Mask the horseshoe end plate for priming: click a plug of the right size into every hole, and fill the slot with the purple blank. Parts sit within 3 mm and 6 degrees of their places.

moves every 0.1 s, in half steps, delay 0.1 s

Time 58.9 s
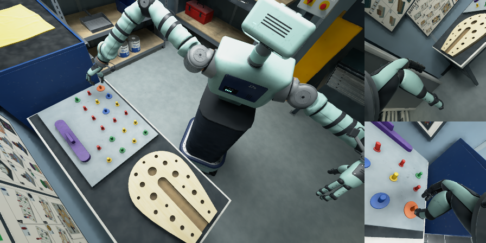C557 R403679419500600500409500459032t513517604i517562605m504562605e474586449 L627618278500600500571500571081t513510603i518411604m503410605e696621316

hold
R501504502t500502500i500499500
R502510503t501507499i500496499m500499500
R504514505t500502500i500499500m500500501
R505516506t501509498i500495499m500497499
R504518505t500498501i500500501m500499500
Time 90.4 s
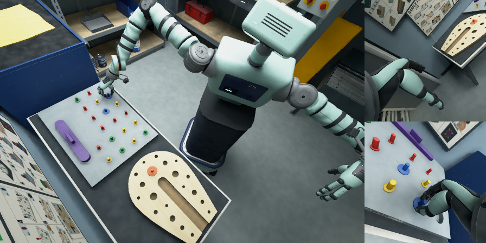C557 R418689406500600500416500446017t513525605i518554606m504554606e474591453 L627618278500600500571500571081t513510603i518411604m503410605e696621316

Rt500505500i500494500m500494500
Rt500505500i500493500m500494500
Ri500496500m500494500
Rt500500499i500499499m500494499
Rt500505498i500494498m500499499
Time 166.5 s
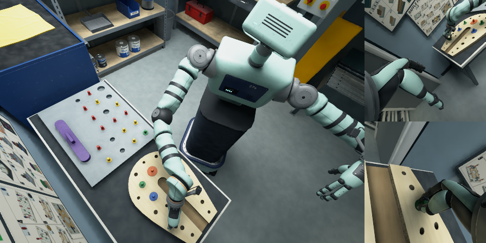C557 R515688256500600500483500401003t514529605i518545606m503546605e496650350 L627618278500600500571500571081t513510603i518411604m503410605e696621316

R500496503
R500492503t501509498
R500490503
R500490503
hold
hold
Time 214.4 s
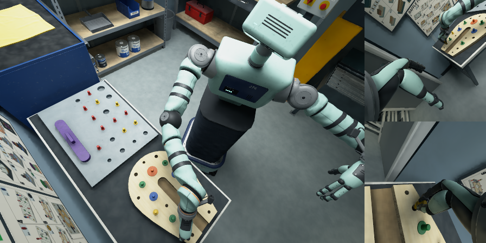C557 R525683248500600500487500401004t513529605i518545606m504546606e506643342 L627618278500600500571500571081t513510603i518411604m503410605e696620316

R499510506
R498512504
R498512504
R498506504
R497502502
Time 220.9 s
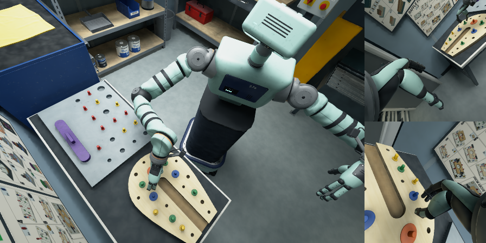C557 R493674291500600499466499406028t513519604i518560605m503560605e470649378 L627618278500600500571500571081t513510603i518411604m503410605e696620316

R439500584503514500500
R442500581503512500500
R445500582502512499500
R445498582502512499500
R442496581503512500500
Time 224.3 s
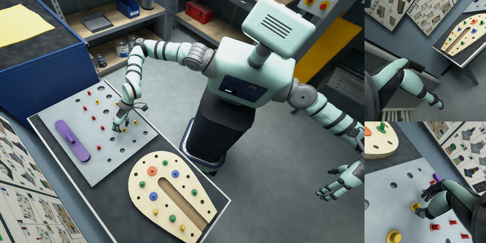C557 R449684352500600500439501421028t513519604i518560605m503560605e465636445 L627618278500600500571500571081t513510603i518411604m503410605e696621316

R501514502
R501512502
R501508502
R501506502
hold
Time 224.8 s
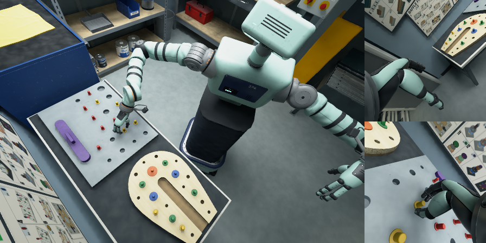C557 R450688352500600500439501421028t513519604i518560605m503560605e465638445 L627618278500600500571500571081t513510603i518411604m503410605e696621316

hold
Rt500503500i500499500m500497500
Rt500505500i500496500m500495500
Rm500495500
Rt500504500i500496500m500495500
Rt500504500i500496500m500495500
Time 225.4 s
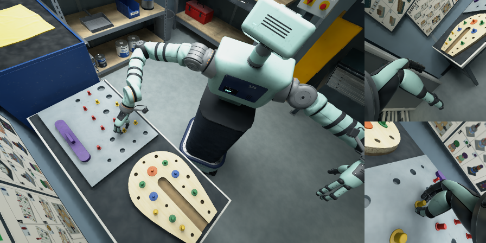C557 R450688352500600500439501421021t513523604i518557605m503556605e465638445 L627618278500600500571500571081t513510603i518411604m503410605e696621316

Ri500496500m500495500
Rt500504500i500496500m500495500
Rt500504500i500496500m500495500
Rt500504500i500496500m500495500
Rt500504500i500496500m500495500
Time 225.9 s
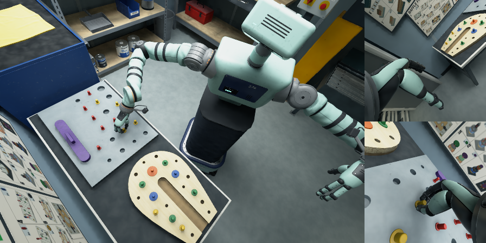C557 R450688352500600500439501421008t513528604i518551605m503548606e465638445 L627618278500600500571500571081t513510603i518411604m503410605e696621316

Rt500499500i500496500m500498500
Rt500502499i499500500
Rt500507498i499498499m500498498
Rt501511497i499497498m500497498
Rt500509497i500495498
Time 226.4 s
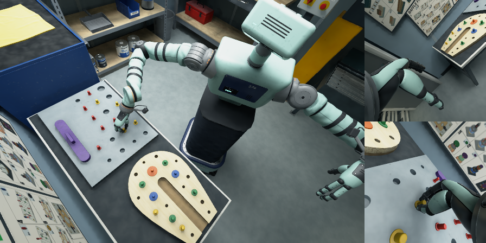C557 R450688352500600500439501421005t513530604i517549605m503546605e465638445 L627618278500600500571500571081t513510603i518411604m503410605e696621316

Rt500507498i500496499
R500490503t500505499
R500484503
R501482504
R501480504m500498499
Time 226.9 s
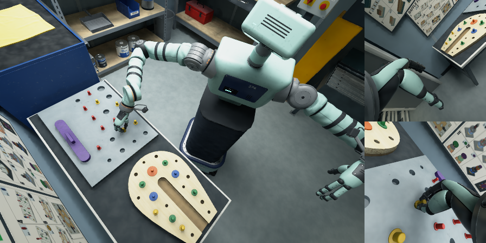C557 R449687352500600500439500421005t513530605i518549605m503545605e465637445 L627618278500600500571500571081t513510603i518411604m503410605e696621316

R500474503
R502466499
R509454493
R519448485500498500500
R536452472500494500500
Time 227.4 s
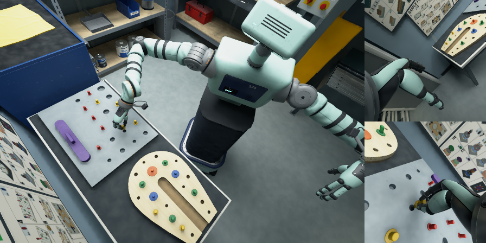C557 R451677351500600500439500421004t513530605i518549605m503545605e463630444 L627618278500600500571500571081t513510603i518411604m503410605e696621316

R553462458500490500500
R566476451500488500500e477474442
R575488446499486498500t499507497e480490429
R575492443499486498500i500495498e482510422
R571494439499486498500t499508497e487536416
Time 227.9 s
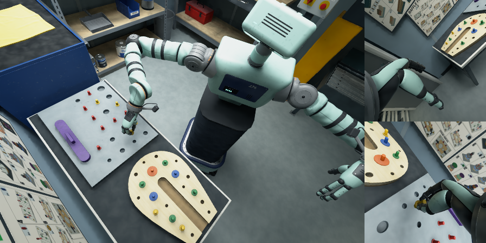C557 R467671338500600501447501415004t513531604i518549605m503545605e457625427 L627618278500600500571500571081t513510603i518411604m503410605e696621316

R572496436499486498500t500507498m501497499e496554411
R575498436499486498500e504560408
R577496439499486498500e511556407
R578496444499486498500
R577494442498486501500
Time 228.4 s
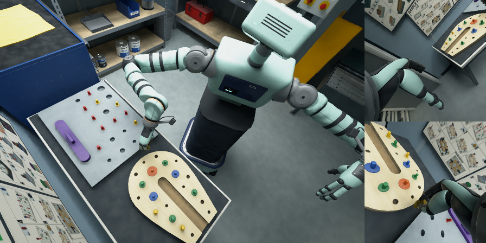C557 R485671322500600501457501410004t512530604i518549605m504545606e457637407 L627618278500600500571499571081t513510603i518411604m503410605e696620316

R575494441498486501500
R574494439499486498500
R574494439499486498500
R576496438499486498500
R576500438499486498500
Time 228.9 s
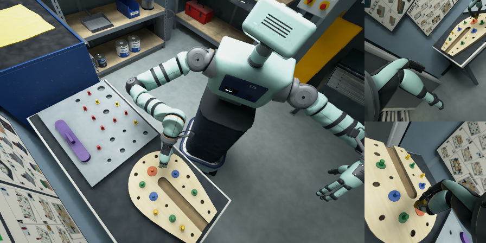C557 R508670303500600501471501404004t512531604i518549605m504545606e468645377 L627618278500600500571500571081t513510603i518411604m503410605e696620316

R579500438497486500500
R580498440497488500500
R580498440499488498500
R577498439499486498500t502507498
R575500441499486498500
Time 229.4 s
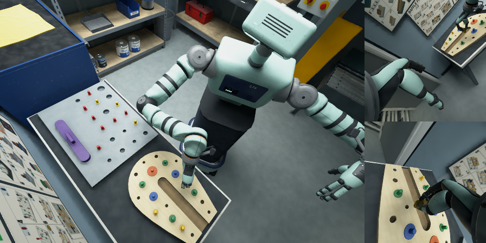C557 R528671287500600501482501402004t512531604i518549605m504545605e481647360 L627618278500600500571500571081t513510603i518411604m503410605e696620316

R572506446497488500500
R559514456496490498500
R542524467498492497500
R521532481499494498500
R505534493
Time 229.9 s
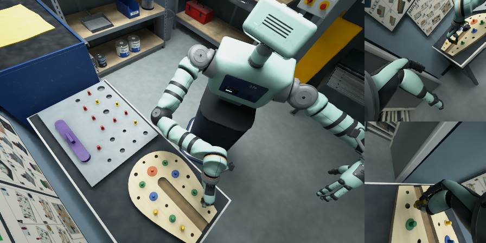C557 R546675272500600501493501400004t513531604i518549605m504545605e498648348 L627618278500600500571500571081t513510603i518411604m503410605e696620316

R498528501t500506498m500499499
R497518505t500505499i499496499
R498508504
hold
hold
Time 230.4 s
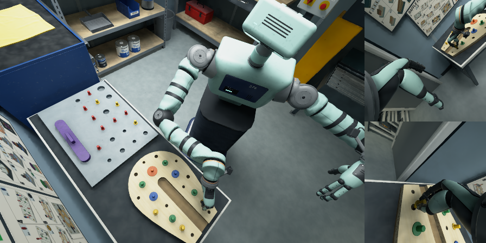C557 R546681272500600501494501400004t513530604i518549605m504545605e498650349 L627618278500600500571500571081t513510603i518411604m503410605e696620316

R497498502
hold
hold
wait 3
R498498504
R499500506
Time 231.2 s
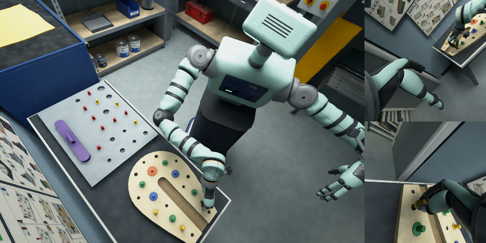C557 R546682272500600501494501400004t513530605i518549605m504545605e498650349 L627618278500600500571500571081t513510603i518411604m503410605e696620316

R499504506
R500506503
R498508501
R500510503
R500512503
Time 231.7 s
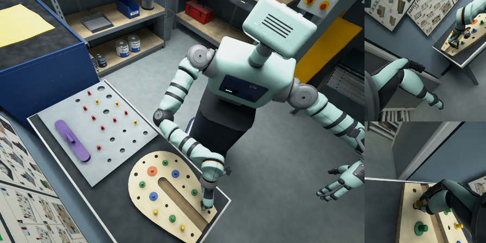C557 R546684272500600501494501400004t513530605i518549605m504545605e498651350 L627618278500600500571500571081t513510603i518411604m503410605e696620316

R500512503
R500508503
R498504501
Rt500505498m500499500
hold
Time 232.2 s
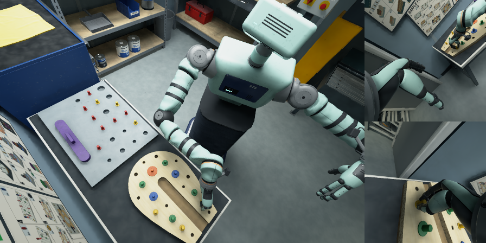C557 R546687272500600501494501400004t513530605i518549605m504545605e498653351 L627618278500600500571500571081t513510603i518411604m503410605e696620316

Rt500507497
Ri500496498
R501498502t500509497
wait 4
R498500501
R498502501
R500504503
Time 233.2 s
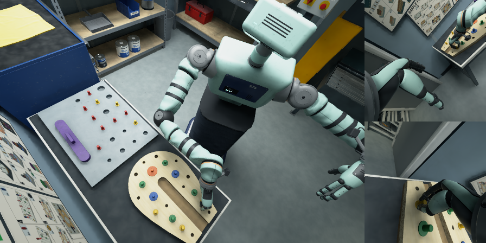C557 R546687272500600501494501400004t512530604i518548604m503545605e498653351 L627618278500600500571500571081t513510603i518411604m503410605e696620316

R498506504
hold
hold
R498500501
R498496501t502507498i499496499m500498499
R498492501
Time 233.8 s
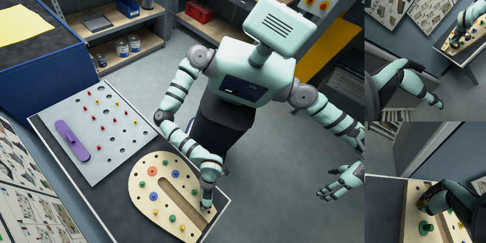C557 R546687272500600501494501400004t512530604i518548604m503546606e498653351 L627618278500600500571500571081t513510603i518411604m503410605e696620316

R498488501
hold
hold
hold
hold
hold
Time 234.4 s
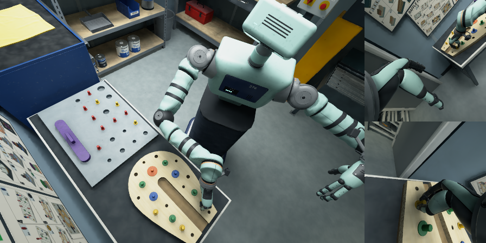C557 R546687272500600501494501400005t513530604i518548605m503545605e498653351 L627618278500600500571500571081t513510603i518411604m503410605e696620316

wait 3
Rt500505499i500497499m500499500
Rt500501500i500499500m500499500
Rt500499500i500501500m500501500
Rt500499500i500502500m500502500
Rt500498500i500503500m500503500
Rt500497500i500503500m500503500
Rt500492500i500508500m500511500
Ri500508500m500511499
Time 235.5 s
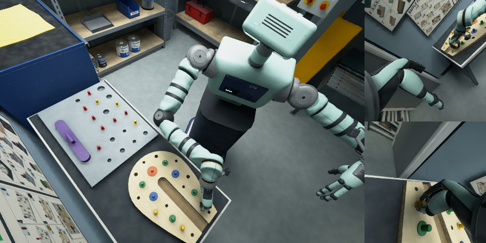C557 R546686272500600501494501400012t513526605i518552605m503549606e498653351 L627618278500600500571500571081t513510603i518411604m503410605e696620316

hold
Rt500497500
hold
hold
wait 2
R500488503
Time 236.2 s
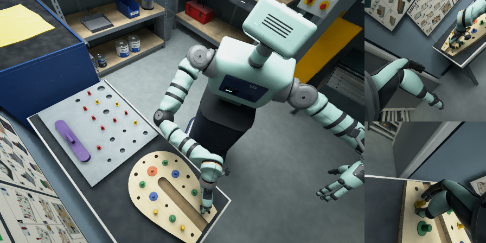C557 R546686272500600501494501400027t513519605i518560605m503559605e498653351 L627618278500600500571500571081t513510603i518411604m503410605e696620316

R500478503
R500468503
R495460504
R486456514500502500500
R475458530500506500500
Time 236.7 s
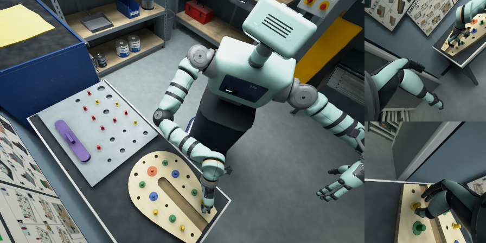C557 R546680272500600501494501400028t513519605i518560605m503559605e498650350 L627618278500600500571500571081t513510603i518411604m503410605e696620316

R454468549500510500500
R440478563500512500500
R434490572500514500500
R433498576502514499500
R433500576503514500500
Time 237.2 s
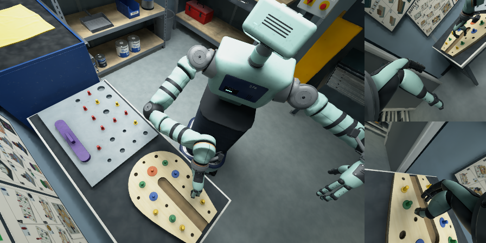C557 R533673285500600499484499401028t513519605i518560605m503559605e485650359 L627618278500600500571500571081t513510603i518411604m503410605e696620316

R434498575503514500500
R431498577501514502500
R427498578501514502500
R431496577503514500500
R438494577502516499500
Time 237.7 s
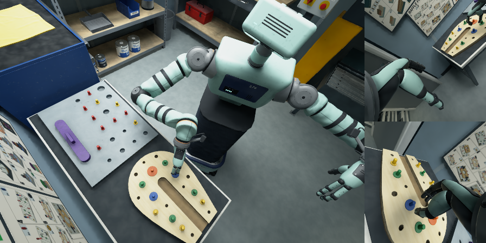C557 R515673306500600499472499404028t513519605i518560605m503559605e469649379 L627618278500600500571500571081t513510603i518411604m503410605e696621316

R437494575502516499500
R434496572503514500500
R434498572503514500500
R432502572501516502500
R430502573501516502500
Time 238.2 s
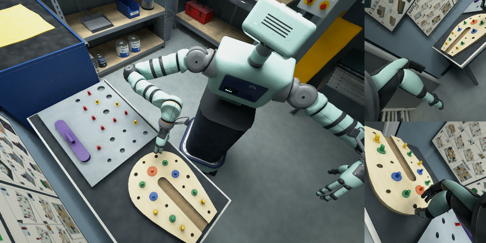C557 R497673326501600500459500409028t513519605i518560605m503559605e458640404 L627618278500600500571500571081t513510603i518411604m503410605e696621316

R430500573502514499500e492426603
R429498574500514500500e504412602
R433498576501514502500e515432600
R435500576501514502500e528488600
R434504578501514502500
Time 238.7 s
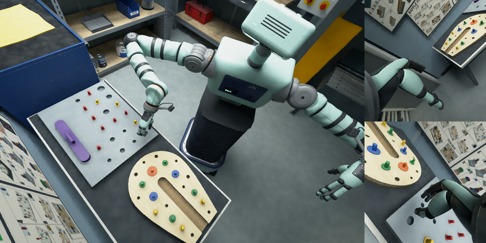C557 R478673346501600500447500415028t513519605i518560605m503559605e458620433 L627618278500600500571500571081t513510603i518411604m503410605e696621316

R436510571501514502500
R441516561501512502500
R457528546501510502500
R475532533501508502500
R491528517
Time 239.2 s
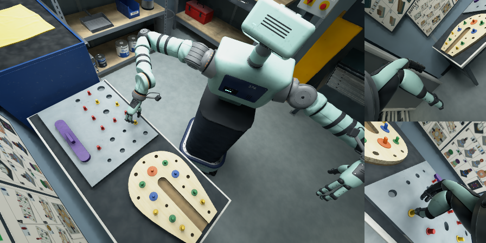C557 R463677363501600499438500421028t513519605i518560605m503559605e469629456 L627618279500600500571500571081t513510603i518411604m503410605e696621316

R499520506
R501510502
hold
hold
hold
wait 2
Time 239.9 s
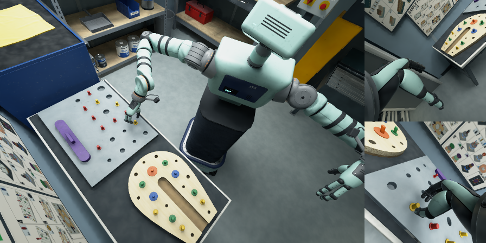C557 R461682365500600500437500423028t513519605i518560605m503559605e471632457 L627618278500600500571500571081t513510603i518411604m503410605e696621316

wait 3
R501500502
R504506502
R504510502
R503514500
R504516502
R502512503
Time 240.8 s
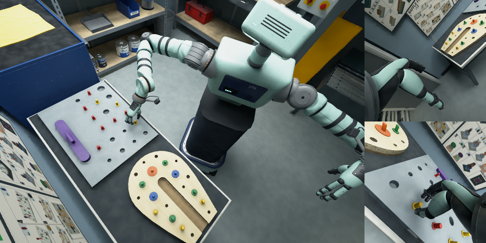C557 R462685365500600500437500423028t513519605i518560605m503559605e471634457 L627618278500600500571500571081t513510603i518411604m503410605e696621316

R501510504
R500506503
hold
hold
Rt500504500i500498500m500498500
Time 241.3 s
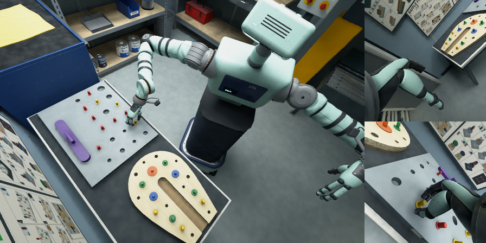C557 R462688365500600500437500423028t513519605i518560605m503559605e472636457 L627618278500600500571500571081t513510603i518411604m503410605e696621316

Rt500507500i500496500m500496500
Ri500496500
Rt500505499i500496500m500496500
Rt500505499i500496500m500496500
Rt500504500i500496500m500496500
Ri500496500m500496500
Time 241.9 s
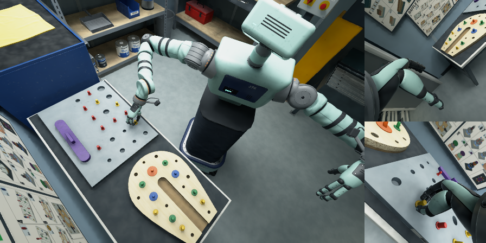C557 R462688365500600500437500423015t513527604i518554605m503554605e472636457 L627618278500600500571500571081t513510603i518411604m503410605e696621316

Rt500503500i500496500m500496500
Rt500504500i500496500m500496500
Rt500504500i500495500m500495500
Rt500499500i500501500m500495500
Rt500502499i500498499m501500500
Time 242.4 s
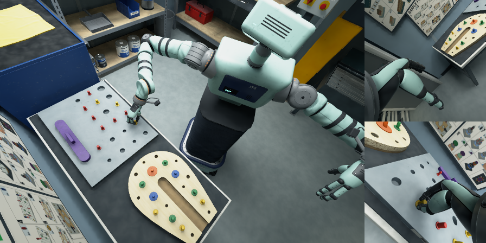C557 R462688365500600500437500423006t513530605i518550606m503548605e472636457 L627618278500600500571500571081t513510603i518411604m503410605e696621316

Rt500507497i499496498m501500499
hold
Rt500507498m500499499
Rt501505499i500496499m500498499
R501490502
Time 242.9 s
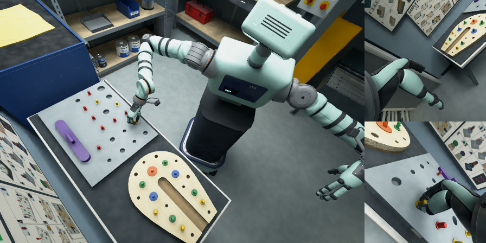C557 R462688365500600500437500423005t513531604i517549605m504549605e472636457 L627618278500600500571500571081t513510603i518411604m503410605e696621316

R500484500
R500482500
R501478502
R501474502t500506498
R500466500
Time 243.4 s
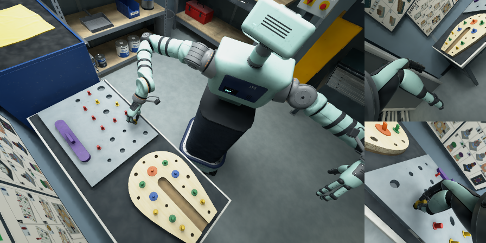C557 R462684365500600500437500423005t513531604i518549605m504548605e471633457 L627618278500600500571500571081t513510603i518411604m503410605e696621316

R505456493500498500500
R514450486500496500500t501506498i500495499
R532456470500492500500
R553464454500488500500
R565476441500484500500t501507498m500497499
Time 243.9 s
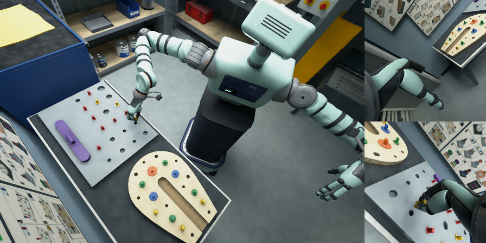C557 R466674361500600500439500420005t513531604i518549606m504549605e467627453 L627618279500600500571500571081t513510603i518411604m503410605e696621316

R572488436500482500500i499495498
R567494442499484498500t501508498e468432398
R557496453499488498500e478496420 Le500502500
R557496453499488498500e481566431
R567496442499484498500e488602413
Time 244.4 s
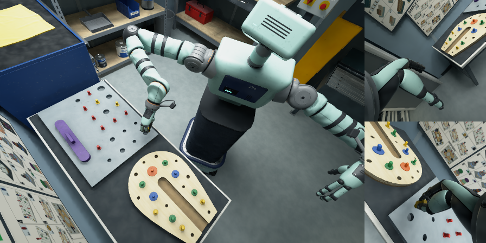C557 R484671343499600501452500412004t513532604i518549605m503548605e456619425 L627618278500600500571500571081t513510603i518411604m503410605e696620316

R575496433499482498500
R580498430499482498500
R581496431499482498500
R575498433499482498500
R569498433498482501500
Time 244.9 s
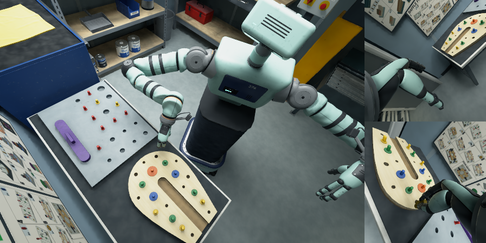C557 R503672327500600501465501406004t513532604i518549605m503548605e458638401 L627618278500600500571499571081t513510603i518411604m503410605e696620316

R568494431497482500500
R570494430499482498500
R570500430499482498500
R565506434499484498500
R554516445496488498500
